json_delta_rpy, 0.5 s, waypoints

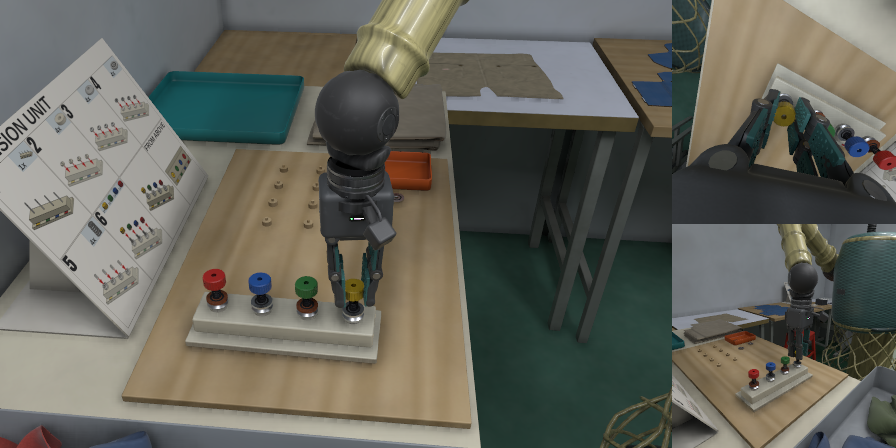R 621 295 908, 0 0 -100, 87 49 0, 23. Base. Camera 374 843 1426, 36 -73 -58, -90 -44 0

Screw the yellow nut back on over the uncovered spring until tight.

{"arm": {"position": {"x": 0.1, "y": 0.9, "z": -1.1}, "rotation": {"roll": 0.0, "pitch": 0.0, "yaw": 42.7}, "grip": 0.32}, "base": {"forward": 0.2, "left": 0.0, "turn_left": 0.0}}
